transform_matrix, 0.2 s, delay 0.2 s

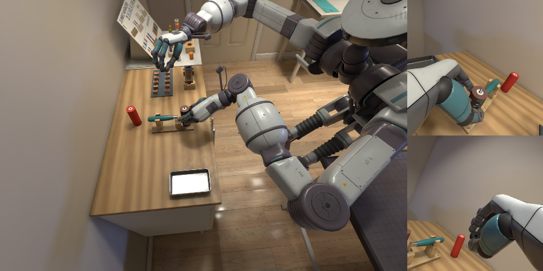R 824 -296 1071, 53 46 -72, 69 26 68, 14, tips 22 41 152, 34 74 153, 8 77 154. L 785 -100 963, 51 -55 -66, -73 -68 0, 22, tips 22 -29 154, 22 -88 155, 8 -55 93. Base. Camera 856 422 1556, -15 -55 -82, -96 29 -2
right matrix: -0.494 0.690 0.529 0.824 0.851 0.260 0.456 -0.296 0.177 0.675 -0.716 1.071; gripper: 0.014; thumb: 0.022 0.041 0.152; index: 0.034 0.074 0.153; middle: 0.008 0.077 0.154
left matrix: 0.444 -0.733 0.515 0.785 -0.483 -0.680 -0.552 -0.100 0.755 -0.003 -0.656 0.963; gripper: 0.022; thumb: 0.022 -0.029 0.154; index: 0.022 -0.088 0.155; middle: 0.008 -0.055 0.093
base: 0.000 0.000 0.000

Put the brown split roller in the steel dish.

right matrix: -0.494 0.690 0.529 0.825 0.851 0.260 0.456 -0.297 0.177 0.675 -0.716 1.071; gripper: 0.000; thumb: 0.024 0.061 0.145; index: 0.032 0.066 0.151; middle: 0.008 0.067 0.149
left matrix: 0.448 -0.727 0.519 0.785 -0.479 -0.686 -0.547 -0.100 0.755 -0.003 -0.656 0.963; gripper: 0.004; thumb: 0.022 -0.034 0.152; index: 0.023 -0.081 0.154; middle: 0.008 -0.055 0.091
